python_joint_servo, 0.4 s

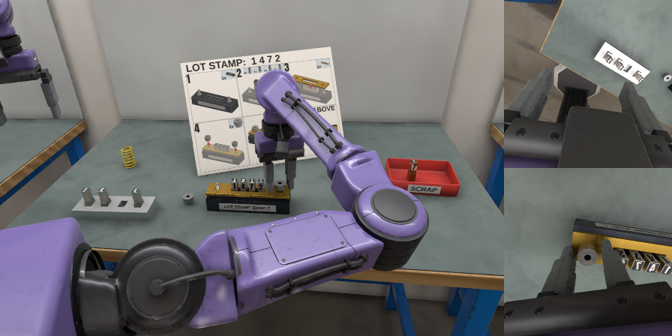R joints 137 94 58 105 -40 -132 64, 408 -495 66, 0 1 -100, 5 100 1, 36. L joints 138 -14 33 40 29 -120 73, 557 -6 249, 0 0 -100, 0 -100 0, 94. Torso joints 631. Camera -242 -290 519, 84 -19 -52, -25 -97 -5
right.servo_j([2.386, 1.637, 1.007, 1.837, -0.700, -2.306, 1.114])
right.gripper.move(0.036)
left.servo_j([2.409, -0.243, 0.570, 0.698, 0.504, -2.101, 1.270])
left.gripper.move(0.094)
torso.move(0.631)

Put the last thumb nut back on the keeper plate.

right.servo_j([2.406, 1.599, 1.042, 1.812, -0.611, -2.402, 1.162])
